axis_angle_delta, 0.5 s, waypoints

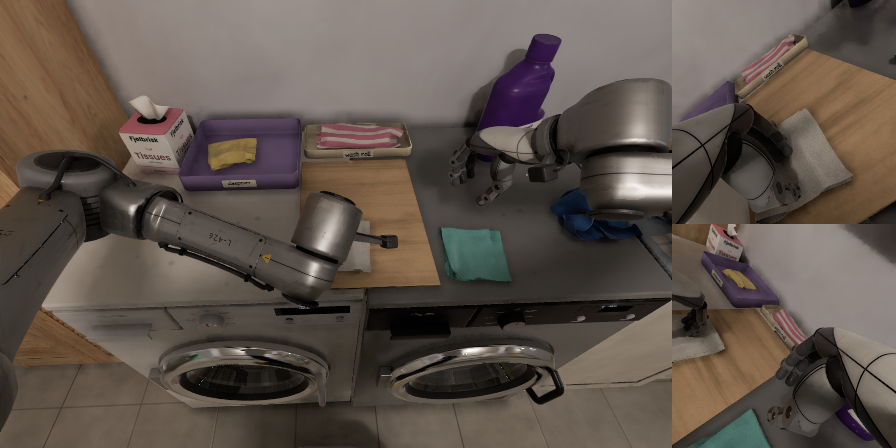R 553 -236 162, 9 5 -100, 87 48 10, 36, tips 14 25 134, 25 77 135, 7 77 135, -11 78 131. L 520 -7 29, 2 0 -100, -100 0 -2, 36, tips 14 -25 134, 25 -76 136, 6 -76 136, -11 -77 131. Base. Head 0 49. Camera 133 -2 550, 66 0 -75, 0 -100 0

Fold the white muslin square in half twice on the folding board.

right position: 0.0 0.0 0.0; gripper: 3.6; thumb: 0.0 0.0 0.0
left position: 0.0 0.0 -0.9; gripper: 3.6; thumb: 0.0 0.0 0.0; index: 0.0 0.0 0.0; middle: 0.0 0.0 0.0; ring: 0.0 0.0 0.0
base: 0.0 0.0 0.0
